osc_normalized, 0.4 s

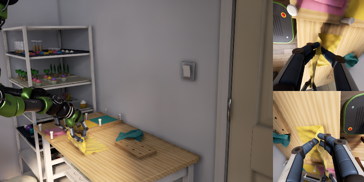R 405 -115 873, 28 5 -96, -95 13 -27, 0, tips 0 -6 147, 12 6 147, -12 5 149. L 407 85 875, 28 -6 -96, 96 8 27, 0, tips 0 6 147, 12 -5 148, -12 -5 148. Base. Camera -134 -1303 1383, 59 78 -21, 80 -60 -3

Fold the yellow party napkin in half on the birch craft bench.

[0.149, -0.005, 0.014, 0.002, 0.087, 0.011, 1.00, 0.000, 0.000, 0.000, 0.000, 0.000, 0.000, 0.000, 0.000, 0.000, 0.146, 0.002, 0.005, -0.002, 0.086, -0.007, 1.00, 0.000, 0.000, 0.000, 0.000, 0.000, 0.000, 0.000, 0.000, 0.000, 0.000, 0.000, 0.000]
